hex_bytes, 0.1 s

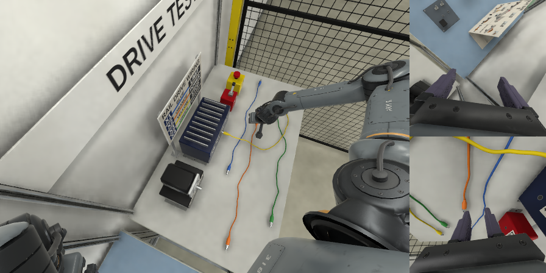R 265 790 499, -1 91 42, -100 -1 -1, 32. L -258 400 -114, -25 89 -39, -92 -34 -18, 94. Base. Head -46 63. Camera 876, 0 89 45, 100 0 0

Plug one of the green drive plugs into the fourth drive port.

79A7818418887FD91FA9B800800800800800800000800800800800800
